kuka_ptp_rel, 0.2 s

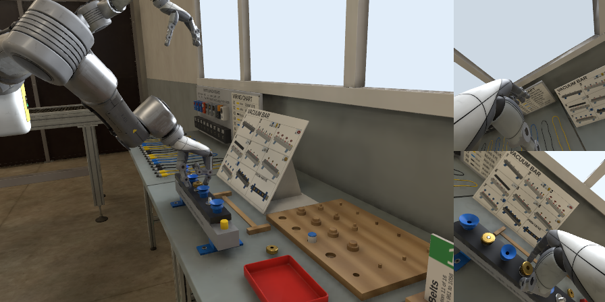R joints 33 94 -73 132 18 -47 92, 496 -418 100, 0 0 -100, 99 -13 0, 20, tips 14 25 134, 16 76 135, 7 47 79, -11 44 71. L joints 110 37 -67 71 -103 89 -123, 674 -29 506, 0 0 -100, -100 0 0, 104, tips 9 10 133, 25 -112 135, 6 -113 135, -11 -113 131. Torso joints 769. Camera 85 -1242 415, 51 82 -24, 84 -54 -5

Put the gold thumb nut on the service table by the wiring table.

R: PTP_REL {A1 3.45, A2 -4.30, A3 -0.21, A4 2.62, A5 5.07, A6 -18.50, A7 14.09}
R: GRIP(20.3)
L: PTP_REL {A1 0.37, A2 -0.10, A3 0.11, A4 -0.57, A5 0.19, A6 0.24, A7 -0.41}
SET_torso({t1 -4.6})
